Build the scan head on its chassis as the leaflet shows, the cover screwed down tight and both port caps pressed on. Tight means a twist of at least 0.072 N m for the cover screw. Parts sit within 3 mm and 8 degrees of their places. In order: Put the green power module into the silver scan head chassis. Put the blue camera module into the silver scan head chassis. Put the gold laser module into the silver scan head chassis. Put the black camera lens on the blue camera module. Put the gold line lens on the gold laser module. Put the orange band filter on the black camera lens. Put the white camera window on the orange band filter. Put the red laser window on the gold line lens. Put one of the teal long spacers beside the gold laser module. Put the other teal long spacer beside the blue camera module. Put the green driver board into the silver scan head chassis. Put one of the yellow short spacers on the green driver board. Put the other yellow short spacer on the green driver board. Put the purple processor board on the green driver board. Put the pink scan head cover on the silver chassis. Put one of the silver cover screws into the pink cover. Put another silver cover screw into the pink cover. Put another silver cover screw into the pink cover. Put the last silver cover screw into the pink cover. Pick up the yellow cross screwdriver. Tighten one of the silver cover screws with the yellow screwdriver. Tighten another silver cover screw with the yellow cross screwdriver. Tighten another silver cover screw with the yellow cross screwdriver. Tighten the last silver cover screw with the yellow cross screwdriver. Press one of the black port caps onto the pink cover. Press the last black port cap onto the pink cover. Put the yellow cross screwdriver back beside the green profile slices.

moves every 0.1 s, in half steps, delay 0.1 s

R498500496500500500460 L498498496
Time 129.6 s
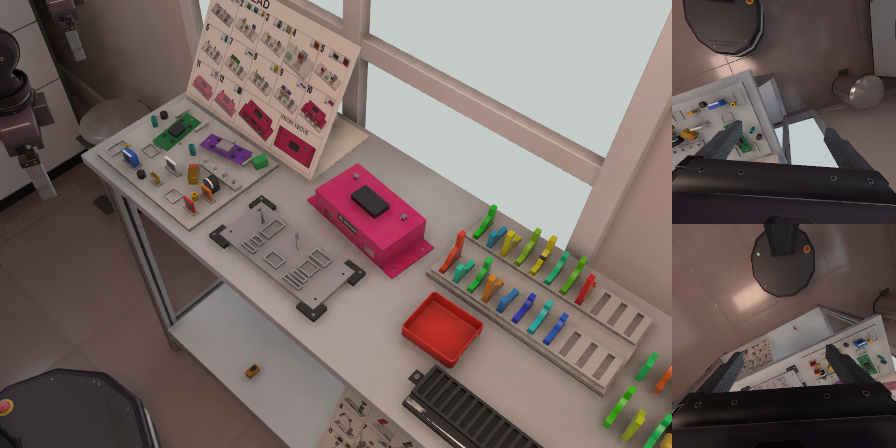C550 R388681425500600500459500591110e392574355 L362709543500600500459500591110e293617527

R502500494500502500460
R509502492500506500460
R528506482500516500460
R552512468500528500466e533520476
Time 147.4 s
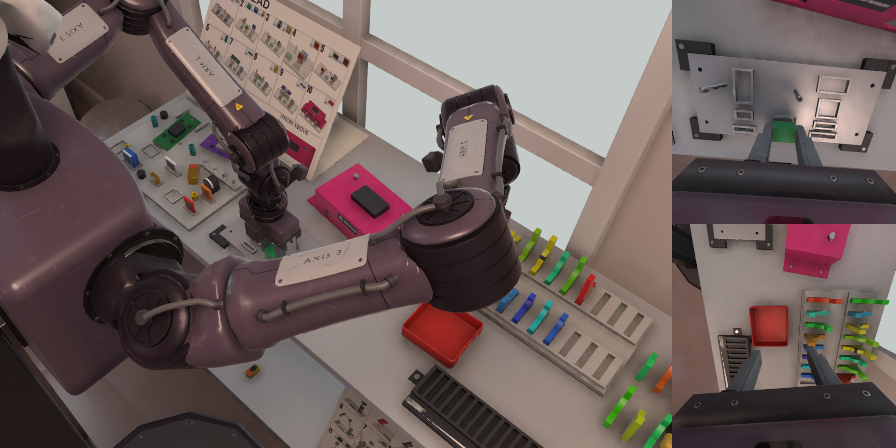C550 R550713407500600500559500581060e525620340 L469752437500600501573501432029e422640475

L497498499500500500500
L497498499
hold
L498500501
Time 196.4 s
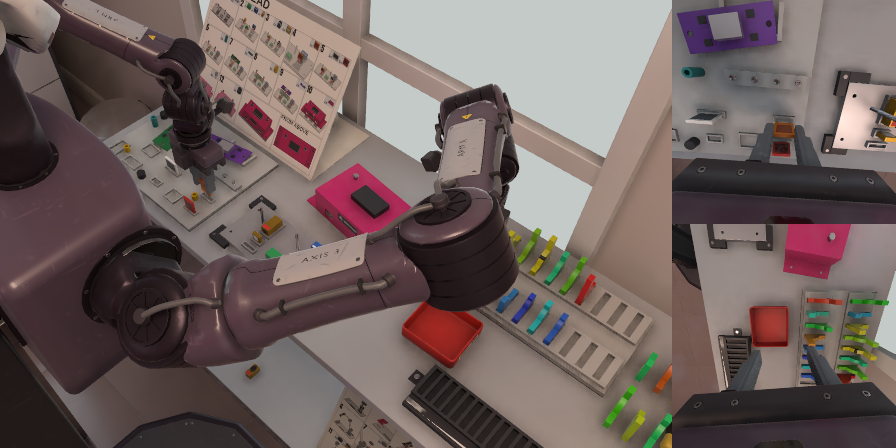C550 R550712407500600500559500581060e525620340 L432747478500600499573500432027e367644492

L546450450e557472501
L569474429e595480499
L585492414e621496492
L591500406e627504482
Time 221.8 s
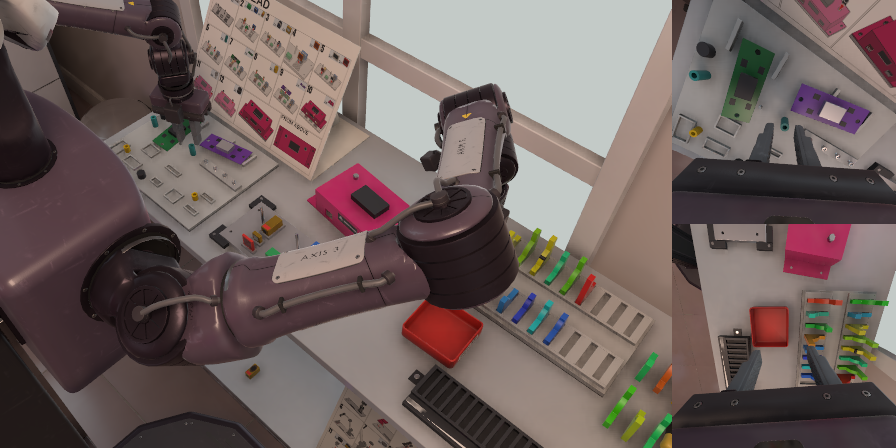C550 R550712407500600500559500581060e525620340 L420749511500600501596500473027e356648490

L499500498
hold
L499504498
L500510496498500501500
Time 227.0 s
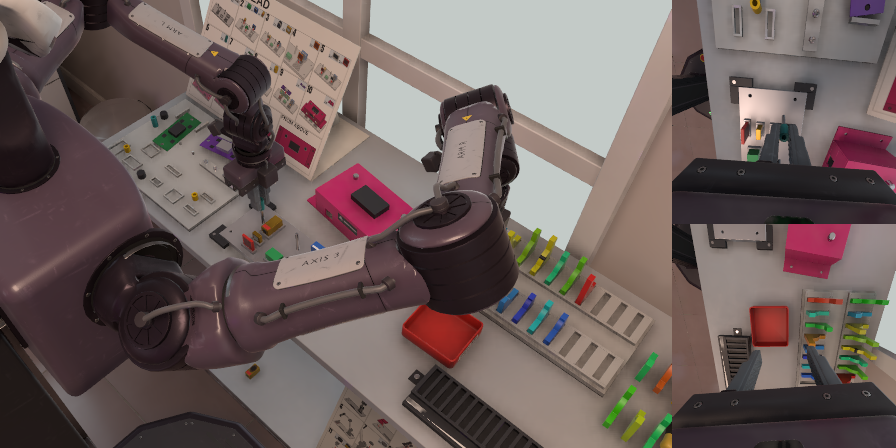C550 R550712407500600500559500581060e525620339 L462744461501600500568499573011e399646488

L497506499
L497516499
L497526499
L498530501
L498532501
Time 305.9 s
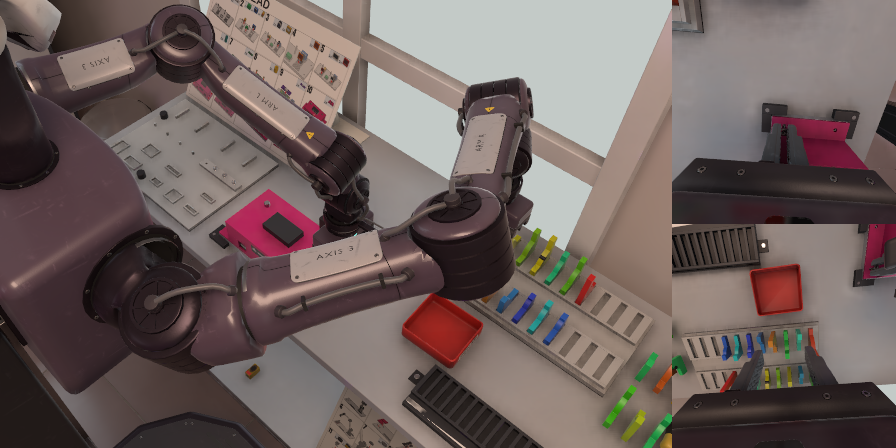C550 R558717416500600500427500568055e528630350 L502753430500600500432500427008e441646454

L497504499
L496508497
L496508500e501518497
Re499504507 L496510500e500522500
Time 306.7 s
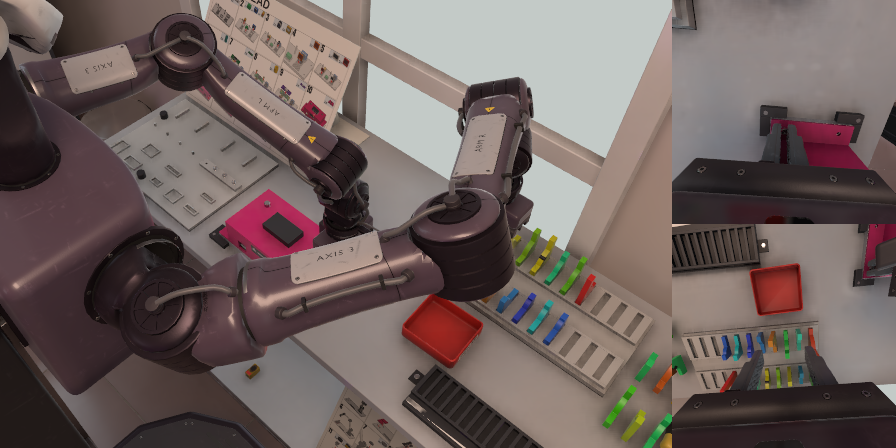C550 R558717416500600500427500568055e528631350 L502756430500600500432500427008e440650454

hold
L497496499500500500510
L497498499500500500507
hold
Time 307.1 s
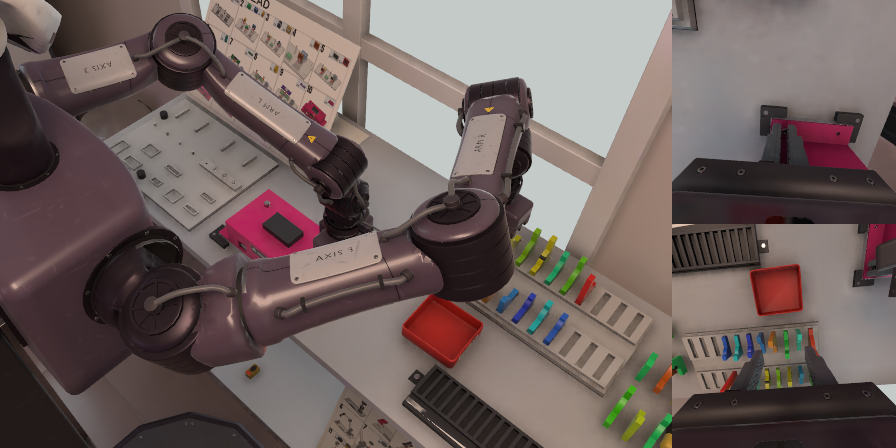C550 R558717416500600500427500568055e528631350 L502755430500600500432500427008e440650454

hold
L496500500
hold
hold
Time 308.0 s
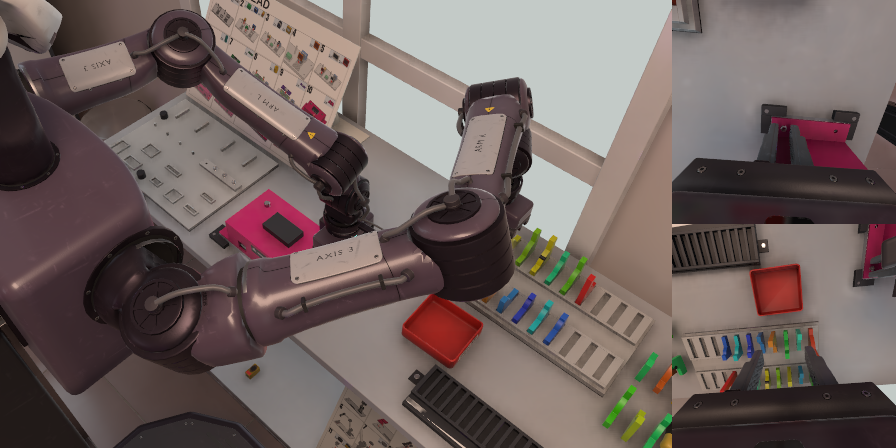C550 R558717416500600500427500568055e528631350 L502752429500600500432500427015e440648455

L491420505
L483432511500500500508
L463458533
L438484558
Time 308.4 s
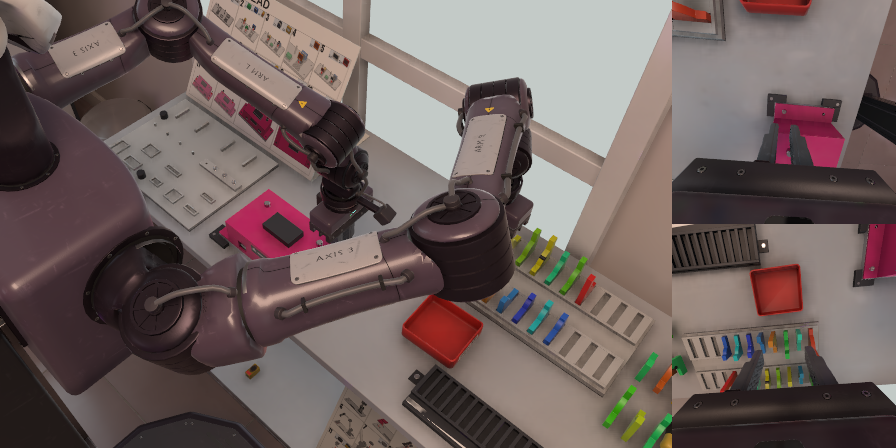C550 R558717416500600500427500568055e528631350 L501736431501600500432500427015e437638458

L419496577
L408498590
L402500593
L403498590
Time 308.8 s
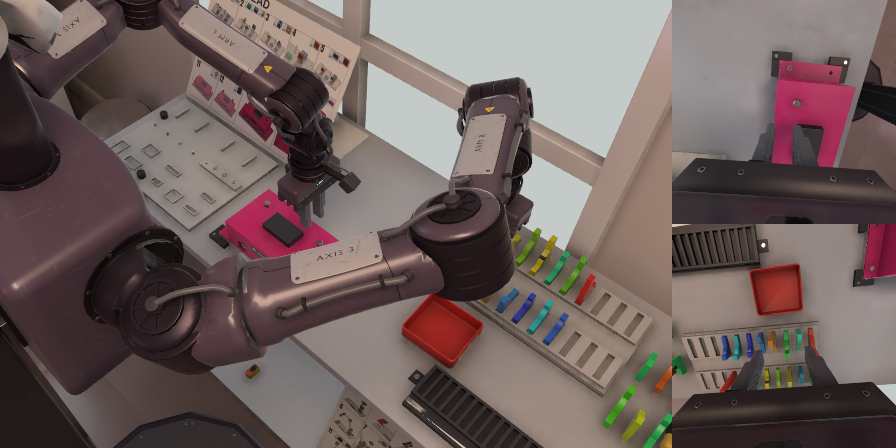C550 R558717416500600500427500568055e528631350 L485734447501600500432501427023e422635474

L403498590501500502500
L403498590
L404498592
L404500592
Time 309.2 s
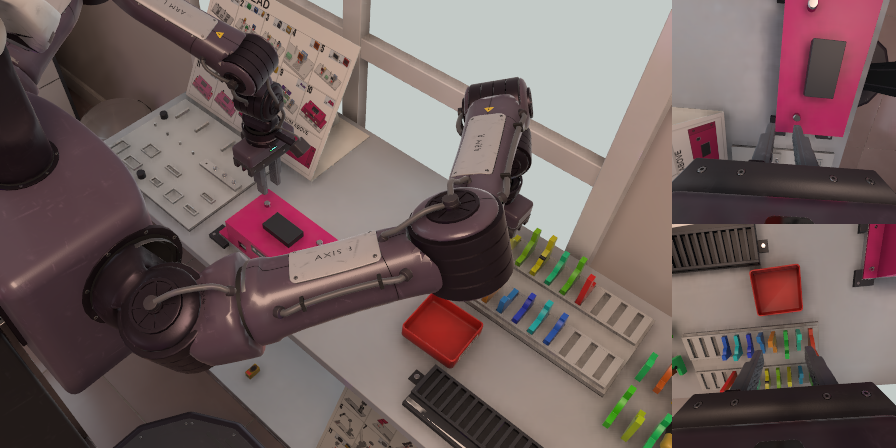C550 R558717416500600500427500568055e528631349 L464734467500600500432500427023e400632486

L404504592e408496515
L405510589e410504510
L417530578e428530509
L434550563e450546509
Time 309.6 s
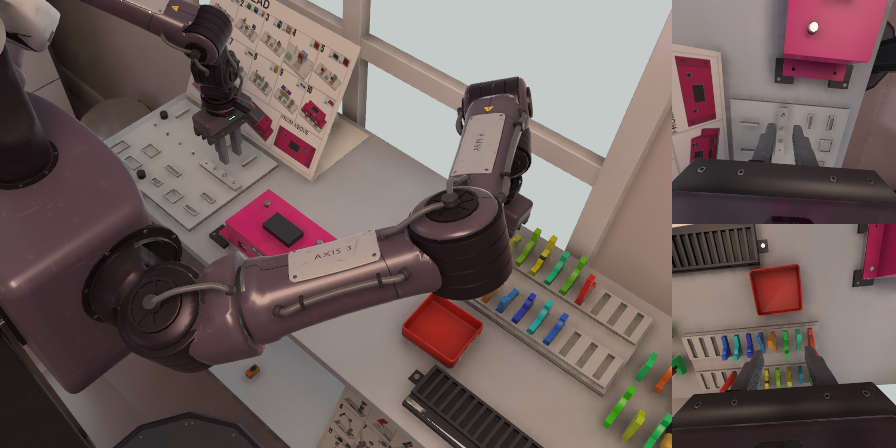C550 R558717416500600500427500568055e528631350 L444735487500600500432500427023e377632490

L459562538e477550508
L482562517e501546506
L495544503
L499524498
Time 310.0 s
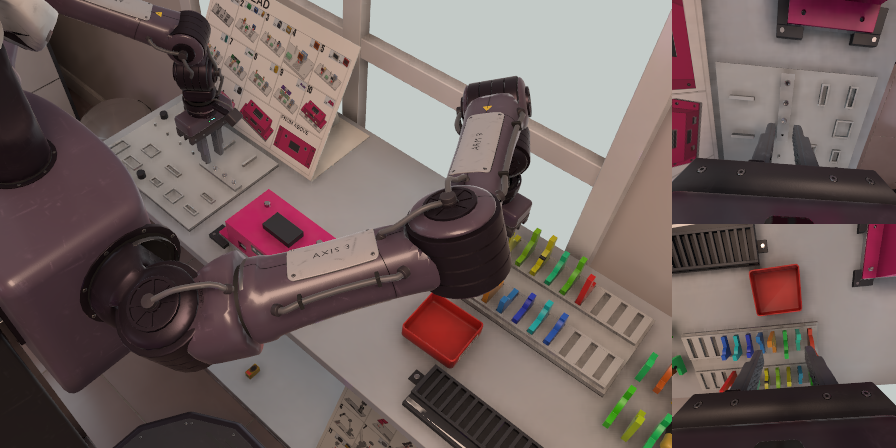C550 R558717416500600500427500568055e528631350 L434748497500600500432500427023e369642492

hold
L498502496
hold
hold
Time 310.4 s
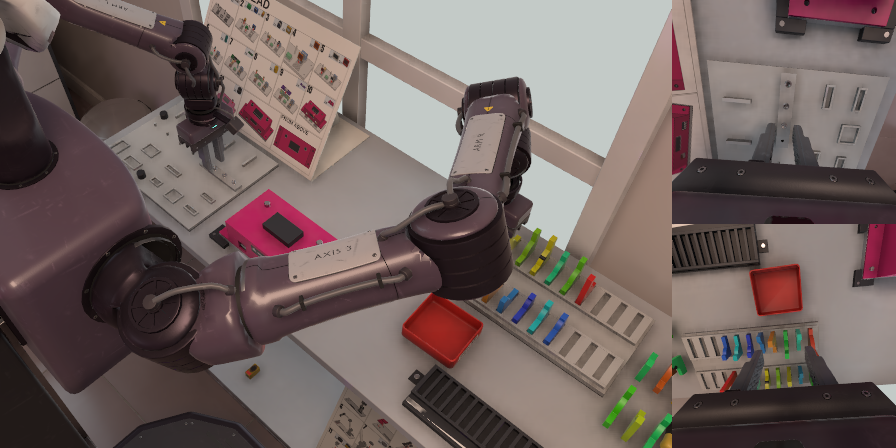C550 R558717416500600500427500568055e528631350 L434751497500600500432500427023e370644492

hold
hold
hold
L501498497
hold
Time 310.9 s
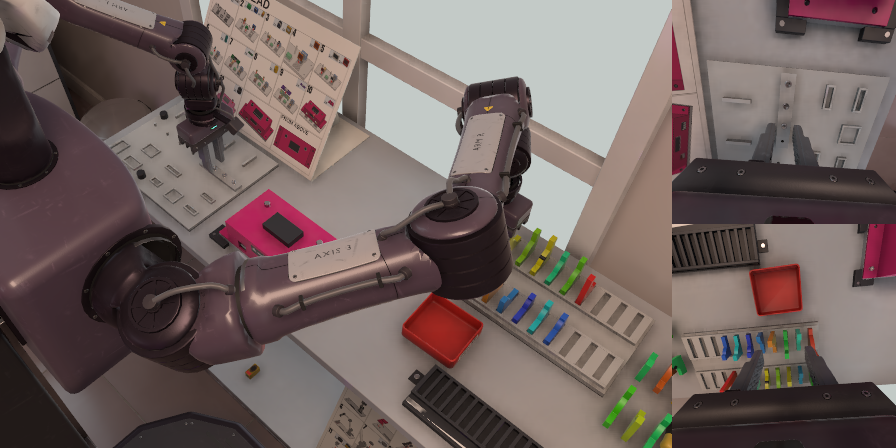C550 R558717416500600500427500568055e528631350 L434752497500600500432500427023e370644492

hold
hold
L497506499
L497514499
L497518499
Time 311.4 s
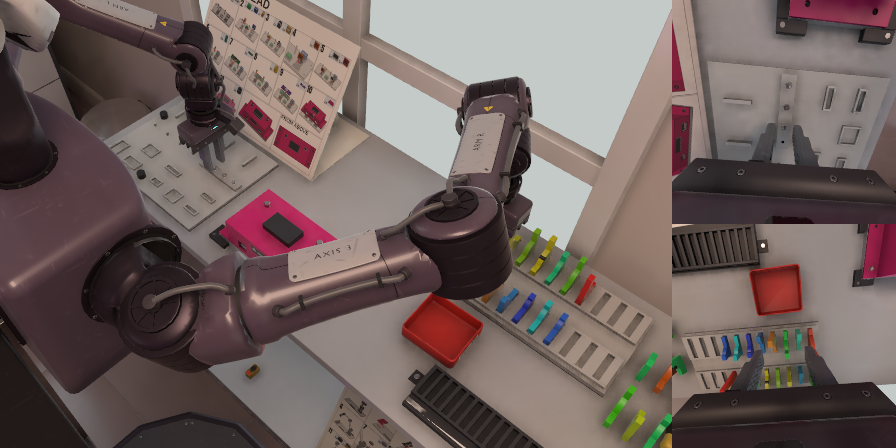C550 R558717416500600500427500568055e528631350 L434752497500600500432500427023e370644492

L497516499
hold
hold
L498500496500502500477
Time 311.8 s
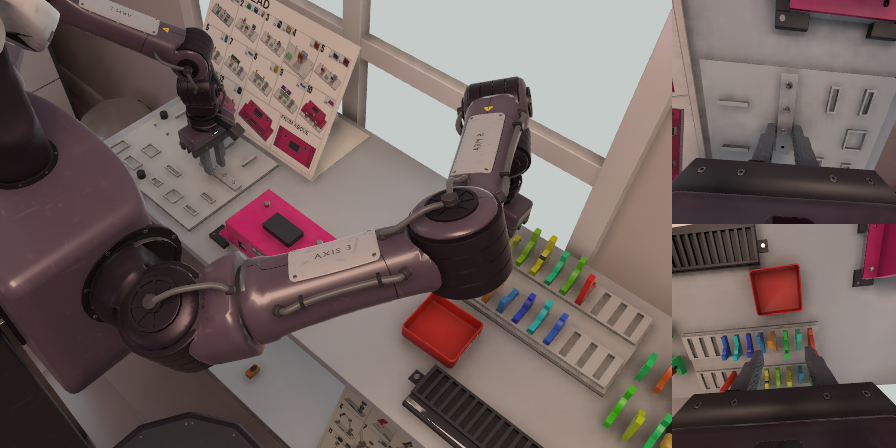C550 R558717416500600500427500568055e528631350 L434755497500600500432500427023e371646492

hold
hold
hold
hold
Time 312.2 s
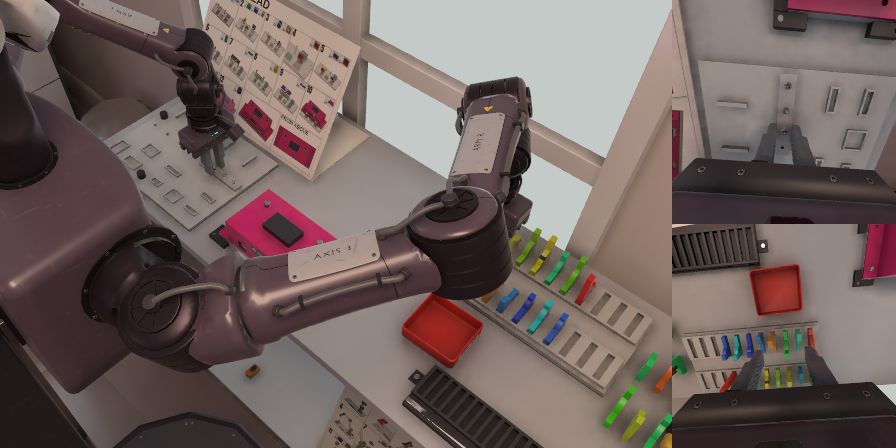C550 R558717416500600500427500568055e528631350 L434756497500600500431500427011e371646492

hold
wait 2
L499484498
L499466498
L499442498
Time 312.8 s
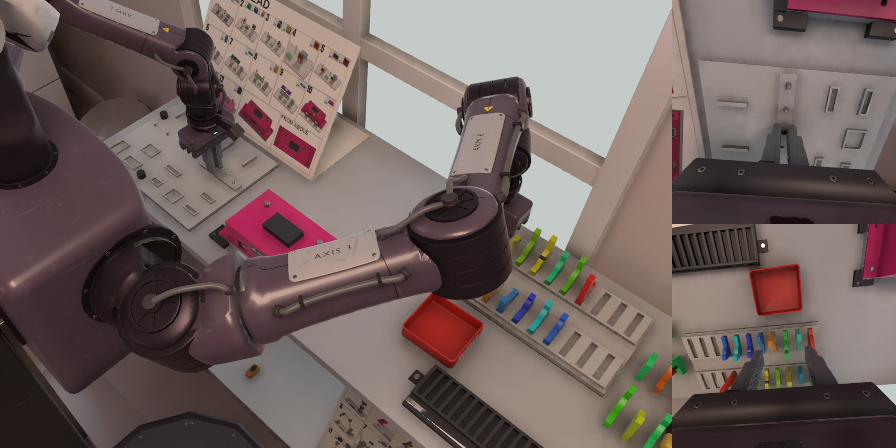C550 R558717416500600500427500568055e528631350 L434755497500600500431500427008e371645492

L502424492
L516416471
L532420449
L551444421
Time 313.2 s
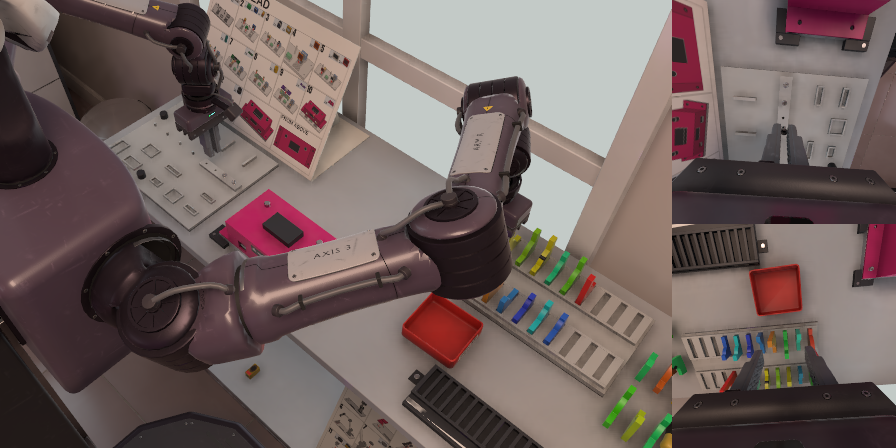C550 R558717416500600500427500568055e528631350 L436740494500600500431500427008e368640491

L567472401e580482498
L573490391e596486494
L575496390
L572500389
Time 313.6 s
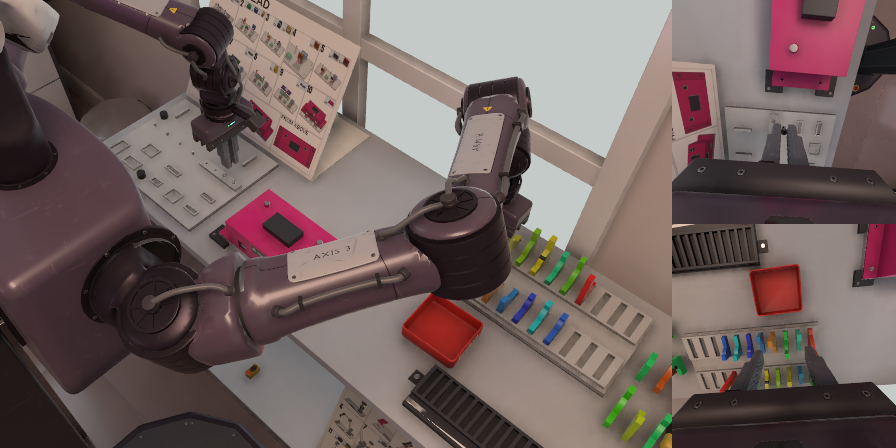C550 R558717416500600500427500568055e528631350 L449732475499600500431500427008e383635490

L570500390e611488466
L571498392e611482454
L571498392e608496447
L571500392
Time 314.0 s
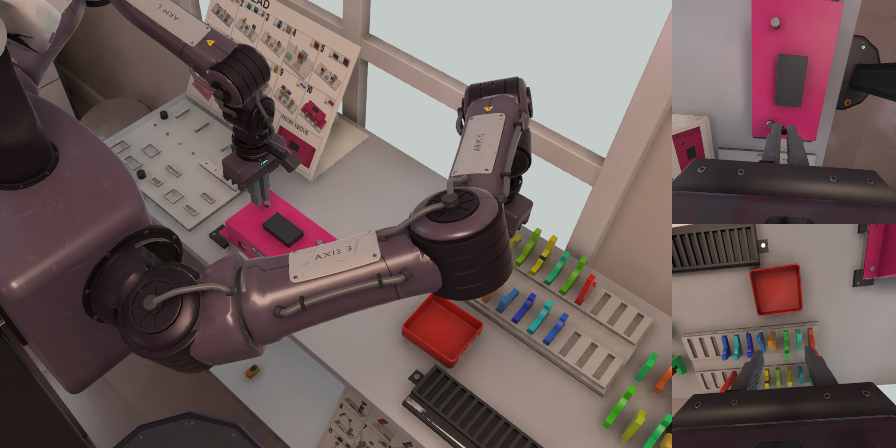C550 R558717416500600500427500568055e528631350 L465732451499600500431500427008e407633483

L570500393
L567498396e589496421
L562500403e579490415
L547512427502500499500
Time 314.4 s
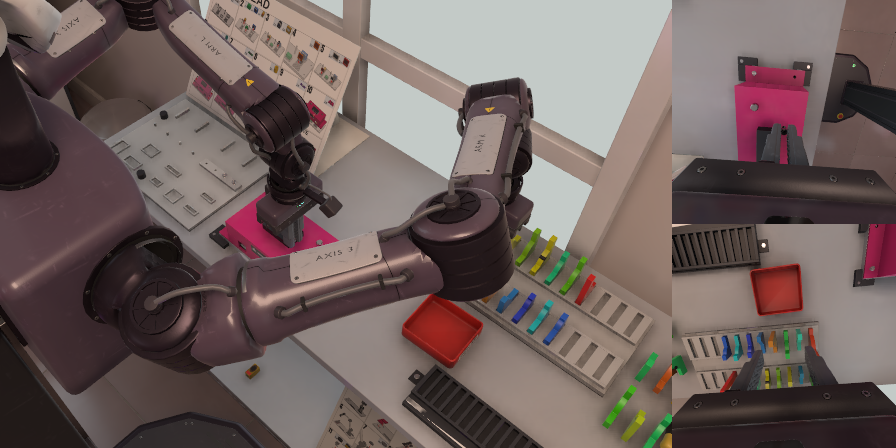C550 R558717416500600500427500568055e528631350 L481732427499600500431500427008e428634468

L527528454
L510546481499500498500
L501560497e514550492
L497566504
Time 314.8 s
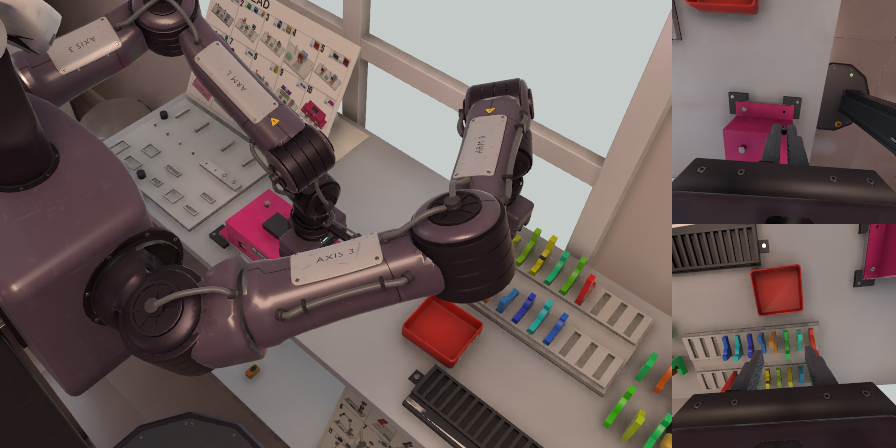C550 R558717415500600500427500568055e528630350 L489738415499600501432500427008e437637457

L496562500
L496544497
L497524499
L496510500
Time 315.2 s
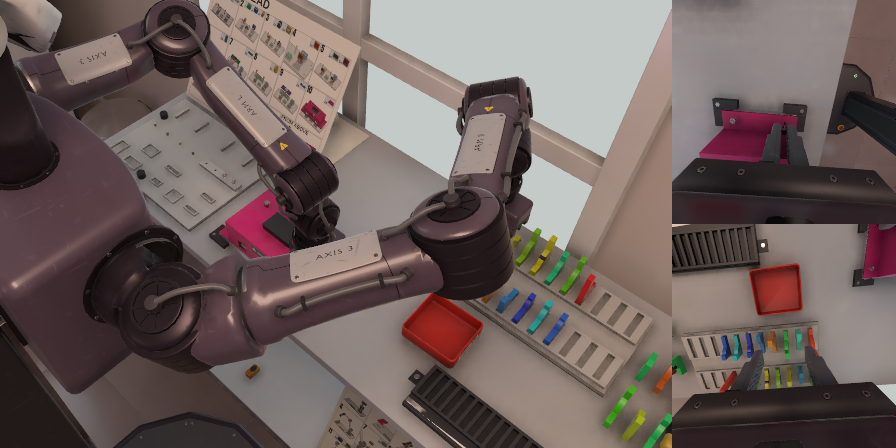C550 R558717416500600500427500568055e528631350 L489751416499600501432500427008e439646456

hold
hold
hold
hold
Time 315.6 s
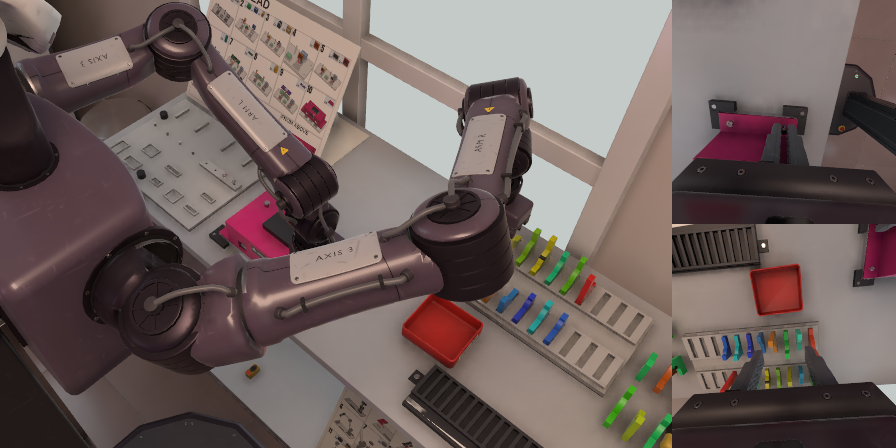C550 R558717416500600500427500568055e528631350 L489753416499600501431500427008e439647456

hold
hold
L496498500
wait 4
L496500500
L496502500
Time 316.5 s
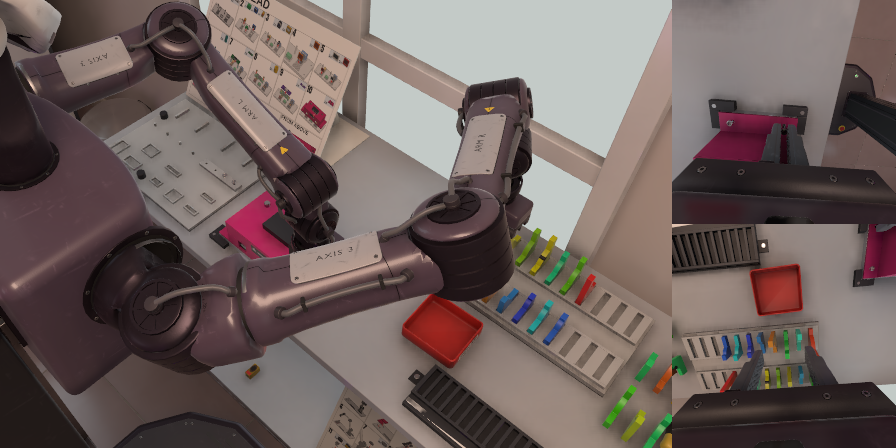C550 R558717416500600500427500568055e528631350 L489752416499600501432500427008e439647456

L496506500
L498508501
L498510501
L497510499
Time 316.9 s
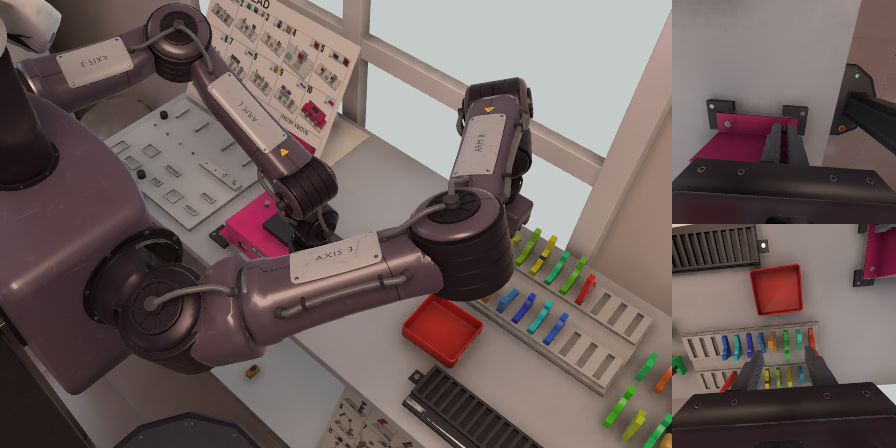C550 R558717416500600500427500568055e528631350 L489754416499600501431500427008e439648456

L497508499
hold
hold
L496500500500500500510
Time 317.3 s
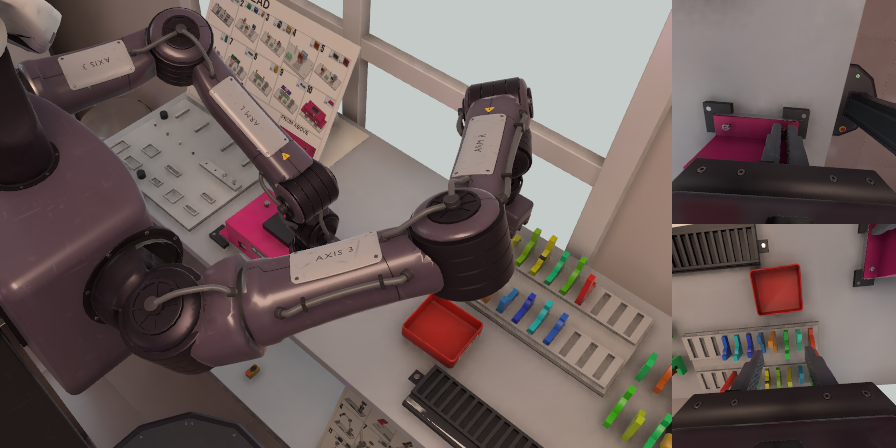C550 R558717416500600500427500568055e528631350 L489756416499600501432500427008e439649456

L496500500500500500507
hold
hold
L497498499
hold
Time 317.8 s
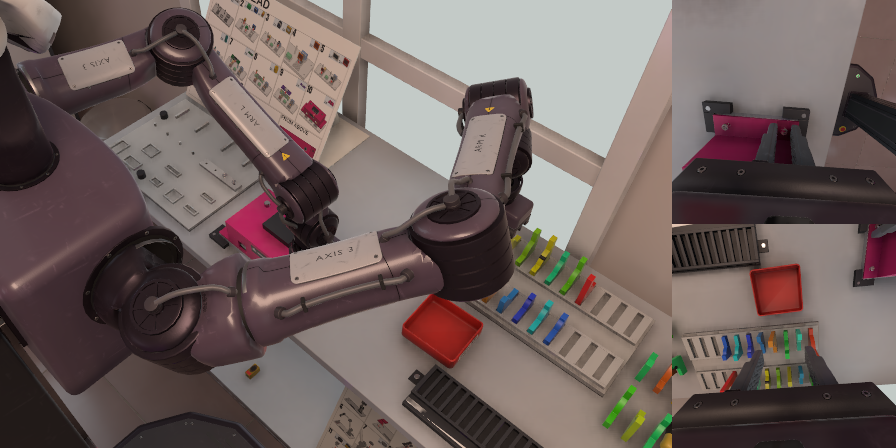C550 R558717416500600500427500568055e528631350 L489756416499600501432500427015e439649456

hold
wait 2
L497484499
L497466499
L496440502
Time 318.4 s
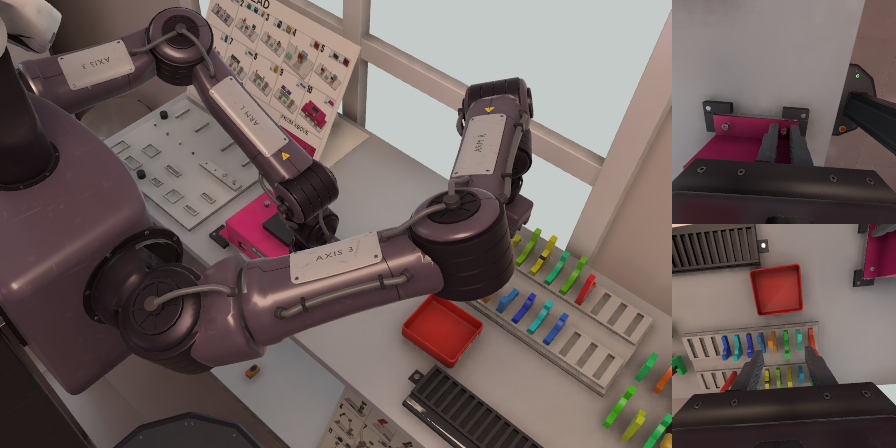C550 R558717416500600500427500568055e528631350 L489755416499600501431500427015e439648456

L495422503500496500500
L487420514500486500500
L476432531500474500508
L461460555500454500500
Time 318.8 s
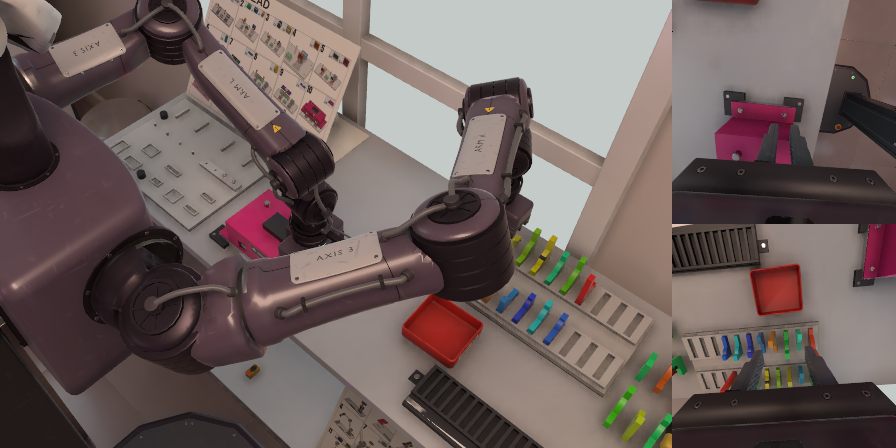C550 R558717416500600500427500568055e528631350 L488740417500600501435500424015e436640460

L449486575500438500500e450482551
L444498582500432500500e442484553
L442498583500428500500e434498558
L441498581500428500500
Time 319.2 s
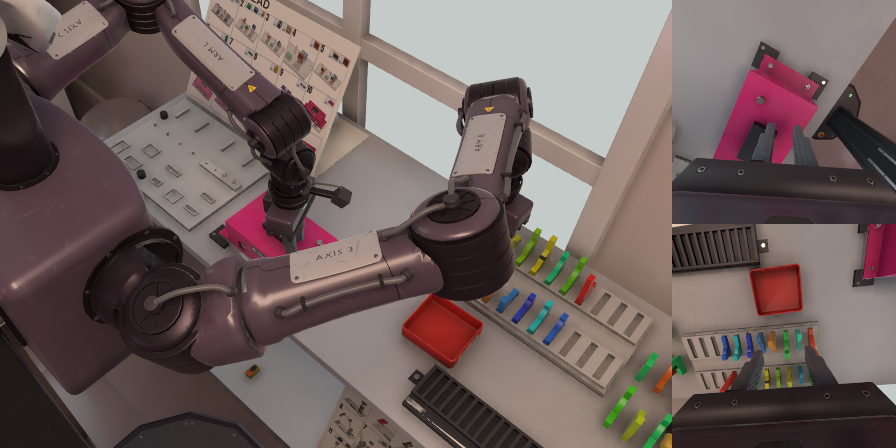C550 R558717416500600500427500568055e528631350 L479734432500600501472501404023e424635472

L441498581500428500500
L442498583500428500500
L443500585502428499500e428490531
L442500583501428502500e430486526
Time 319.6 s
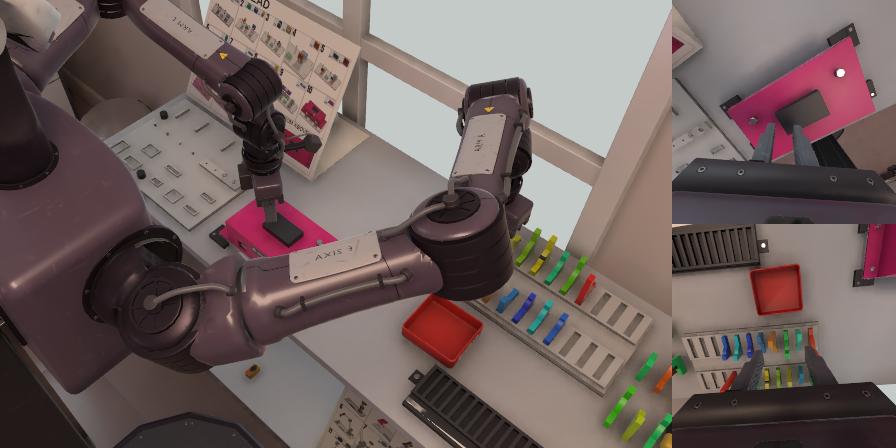C550 R558717416500600500427500568055e528631350 L467734450500600500527500404023e407637484

L444496582500428500500e426498523
L442498583502428499500
L441500584502428499500
L442502583500428500500
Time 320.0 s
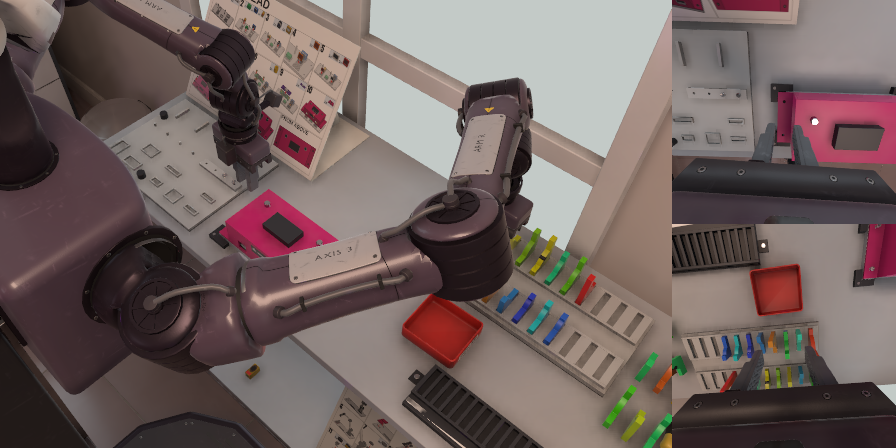C550 R558717416500600500427500568055e528631350 L455734469500600501574500433023e390636490

L443508580500430500500
L450528572500438500500
L460548560500450500500e472524503
L472562537501468502500e493530504
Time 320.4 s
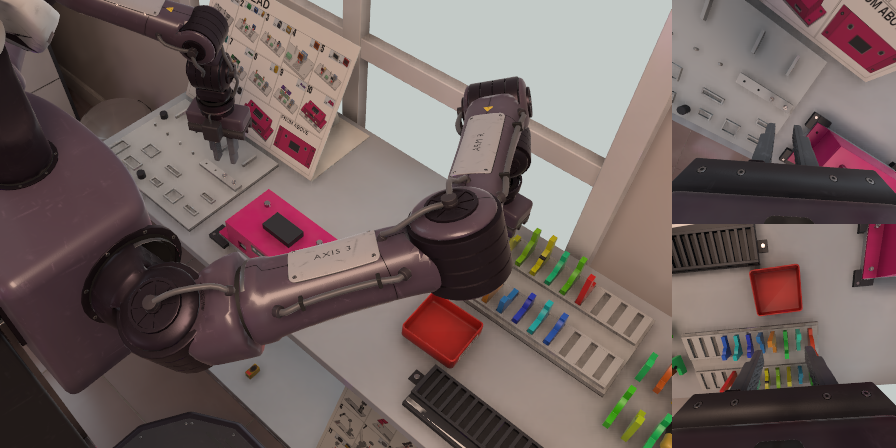C550 R558717416500600500427500568055e528631350 L443737486500600500598500479023e374641492

L486562516503484501500e506536503
L496546502
L500526500
L499510498
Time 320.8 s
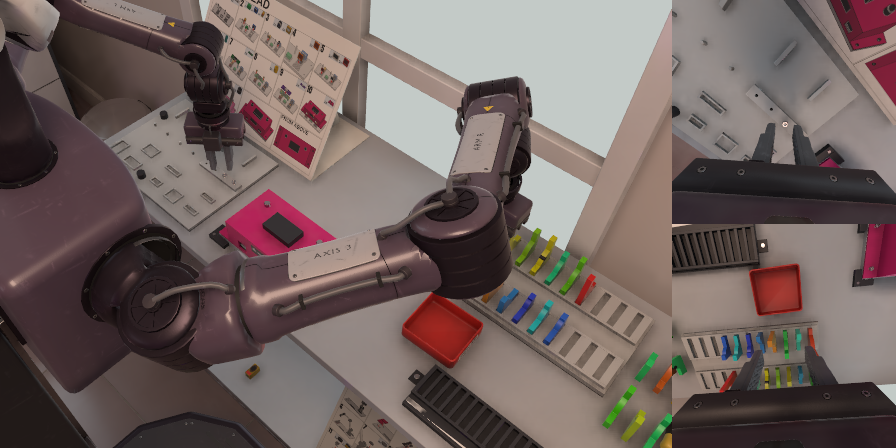C550 R558717416500600500427500568055e528631350 L439750492499600500600501495023e373647492

hold
hold
hold
L499506498499500498500
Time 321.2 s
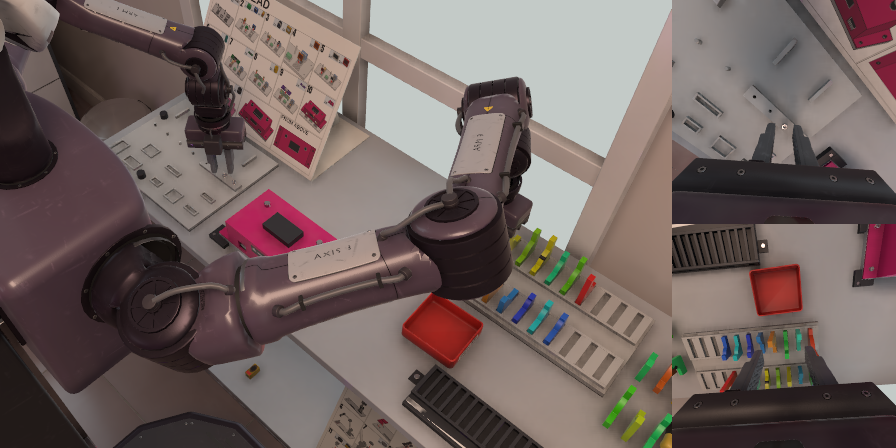C550 R558717416500600500427500568055e528631350 L439751492499600501600501495023e374648492

L501516497
L499518498
L499516498
L499510498
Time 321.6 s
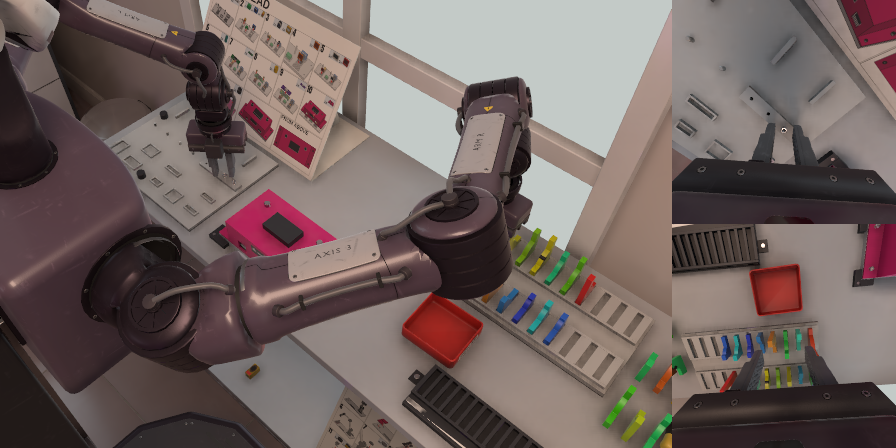C550 R558717416500600500427500568055e528631350 L440755492500600500600500495023e374649492

hold
hold
L499498498499500498477
hold
hold
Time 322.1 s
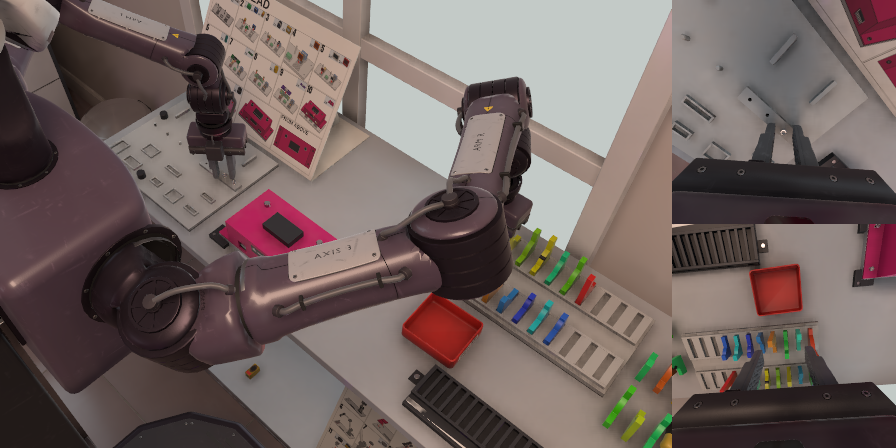C550 R558717416500600500427500568055e528631350 L440756492500600500600500495023e374650492

hold
hold
hold
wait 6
L501474488500494500500
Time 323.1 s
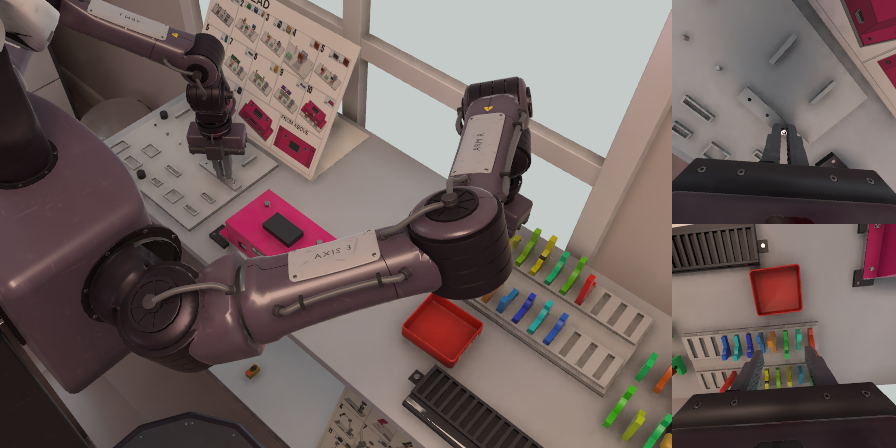C550 R558717416500600500427500568055e528631350 L440756492501600500600499495008e374650492

L503448476500486500500
L508436451500468500500
L510438425501450502500
L516442407501438502500e531484499
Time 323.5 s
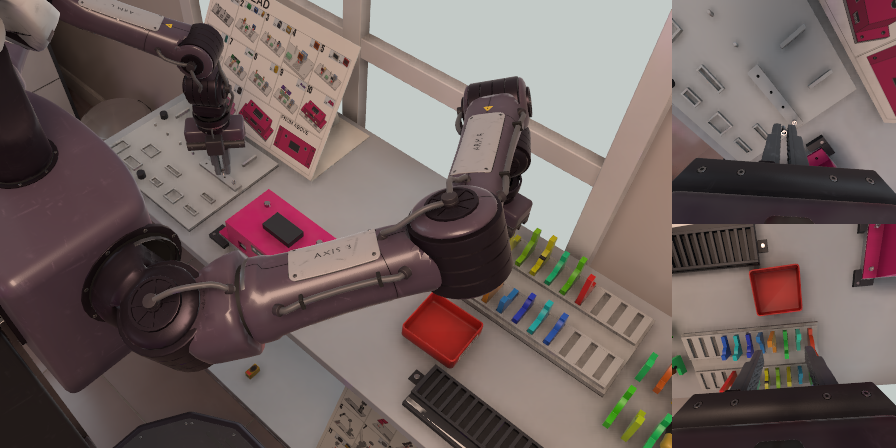C550 R558717416500600500427500568055e528631350 L441745485501600500599499513008e373647492

L519452399498432501500e548470497
L517470400498432501500e556472495
L514492408500436500500e562478492
L509522432500452500500e555500493
